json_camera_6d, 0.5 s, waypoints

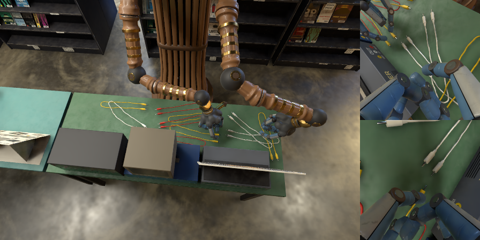R 227 64 1315, 40 64 66, -26 77 -58, 21, tips 0 3 170, -26 0 114, 1 43 179, -34 0 132. L 463 48 1202, -53 21 82, 27 -88 40, 21, tips 0 19 176, -25 0 114, 0 -22 179, 12 0 157. Base. Camera 2061, -3 -41 -91
{"right": {"position": [0.227, 0.064, 1.315], "rotation": [0.878, -0.056, -0.475, -0.264, 0.770, -0.580], "gripper": 0.021, "thumb": [0.000, 0.003, 0.170], "index": [-0.026, 0.000, 0.114], "middle": [0.001, 0.043, 0.179], "ring": [-0.034, 0.000, 0.132]}, "left": {"position": [0.463, 0.048, 1.202], "rotation": [-0.801, -0.433, -0.413, 0.269, -0.877, 0.397], "gripper": 0.021, "thumb": [0.000, 0.019, 0.176], "index": [-0.025, 0.000, 0.114], "middle": [0.000, -0.022, 0.179], "ring": [0.012, 0.000, 0.157]}, "base": [0.000, 0.000, 0.000]}

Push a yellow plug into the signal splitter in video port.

{"right": {"position": [0.221, 0.069, 1.298], "rotation": [0.889, -0.158, -0.430, -0.056, 0.894, -0.444], "gripper": 0.022, "thumb": [0.000, 0.003, 0.170], "index": [-0.026, 0.000, 0.114], "middle": [0.001, 0.044, 0.179], "ring": [-0.034, 0.001, 0.133]}, "left": {"position": [0.463, 0.048, 1.202], "rotation": [-0.801, -0.433, -0.413, 0.269, -0.878, 0.397], "gripper": 0.021, "thumb": [0.000, 0.019, 0.176], "index": [-0.025, 0.000, 0.113], "middle": [0.000, -0.022, 0.179], "ring": [0.014, 0.000, 0.155]}, "base": [0.000, 0.000, 0.000]}
